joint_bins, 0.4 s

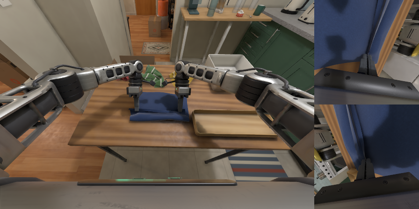R joints 68 16 -89 54 100 -103 -49, 416 -120 873, -62 1 -79, 79 -1 -62, 2. L joints 70 13 -92 51 102 -103 -51, 420 107 873, -62 1 -79, -79 1 62, 2. Torso joints 475. Base. Head 0 54. Camera 113 0 1338, 58 0 -81, 0 -100 0

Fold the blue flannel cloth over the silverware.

129 128 128 129 128 127 128 34 129 128 129 127 128 127 127 45 128 128 128 128 128 128
